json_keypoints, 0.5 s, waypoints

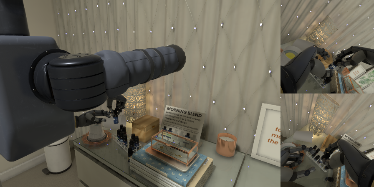R 446 42 205, 6 11 -99, 100 -6 5, 13, tips 16 32 124, 23 60 125, 5 59 125, -10 43 56, -22 42 50. L 422 87 175, 44 -90 -7, -90 -44 -1, 46, tips 15 -16 125, 24 -77 126, 6 -77 126, -10 -41 66, -22 -39 59. Base. Camera -145 -527 545, 78 55 -28, 57 -82 -1
{"right": {"points": [438.3, 29.0, 323.6, 429.0, 43.1, 203.6, 462.1, 41.1, 205.4], "thumb": [15.7, 31.6, 123.9], "index": [23.5, 60.2, 125.1], "middle": [5.3, 59.4, 124.9], "ring": [-10.3, 43.1, 56.0], "little": [-22.1, 41.9, 50.5]}, "left": {"points": [370.1, 194.8, 183.4, 392.8, 72.8, 175.2, 451.9, 101.4, 175.7], "thumb": [15.0, -16.1, 124.5], "index": [23.9, -76.7, 126.0], "middle": [5.9, -76.9, 125.7], "ring": [-10.1, -40.5, 66.0], "little": [-21.7, -38.6, 59.3]}, "base": [0.0, 0.0, 0.000]}

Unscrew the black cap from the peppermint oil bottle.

{"right": {"points": [436.6, 26.2, 323.5, 435.7, 42.9, 204.3, 456.2, 41.6, 205.7], "thumb": [15.9, 49.6, 117.9], "index": [21.7, 51.0, 122.0], "middle": [5.3, 51.2, 120.9], "ring": [-10.6, 42.4, 56.0], "little": [-21.6, 41.9, 50.4]}, "left": {"points": [370.1, 195.1, 183.4, 393.2, 73.2, 175.2, 451.5, 101.5, 175.8], "thumb": [15.3, -16.8, 124.9], "index": [23.9, -76.8, 126.0], "middle": [5.9, -77.0, 125.7], "ring": [-10.2, -40.6, 66.1], "little": [-21.3, -38.8, 58.9]}, "base": [0.0, 0.0, 0.001]}
